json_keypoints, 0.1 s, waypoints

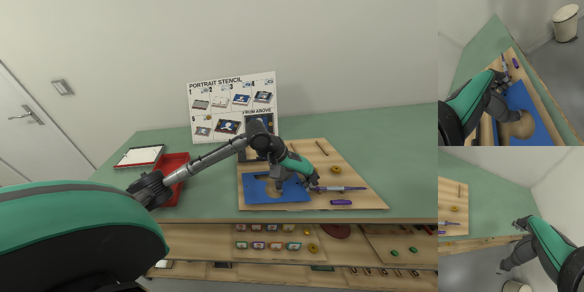R 529 -202 244, 0 0 -100, 100 0 0, 96, tips 15 -12 123, 21 106 124, 4 106 125, -13 107 122, -28 104 102. L 486 107 27, 1 -1 -100, -62 78 -1, 62, tips 14 -7 124, 21 -83 125, 4 -84 125, -12 -85 121, -27 -90 109. Base. Head 41 26. Camera 163 56 410, 56 59 -58, 64 -75 -14
{"right": {"points": [528.6, -202.8, 363.6, 470.9, -202.3, 243.5, 586.9, -202.3, 243.8], "thumb": [15.0, -12.0, 123.1], "index": [21.1, 105.7, 124.2], "middle": [4.0, 106.2, 125.3], "ring": [-12.5, 106.7, 121.6], "little": [-28.2, 104.4, 102.2]}, "left": {"points": [484.1, 107.6, 147.0, 459.9, 138.6, 26.4, 511.2, 74.4, 27.6], "thumb": [14.5, -6.7, 123.6], "index": [21.0, -83.5, 125.0], "middle": [3.9, -84.4, 124.8], "ring": [-12.4, -85.1, 121.4], "little": [-26.7, -90.1, 108.8]}, "base": [0.0, 0.0, 0.000], "head": [0.715, 0.460]}

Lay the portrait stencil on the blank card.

{"right": {"points": [531.8, -199.1, 361.7, 473.7, -199.0, 241.8, 589.7, -199.1, 241.7], "thumb": [14.9, -11.9, 123.1]}, "left": {"points": [486.4, 108.7, 143.8, 465.8, 133.5, 23.4, 508.1, 81.1, 24.2], "thumb": [15.0, -11.1, 123.7], "index": [21.0, -81.2, 125.0], "middle": [3.9, -83.7, 124.7], "ring": [-12.4, -84.9, 121.4], "little": [-27.3, -93.1, 107.5]}, "base": [0.3, -0.2, 0.000], "head": [0.713, 0.460]}
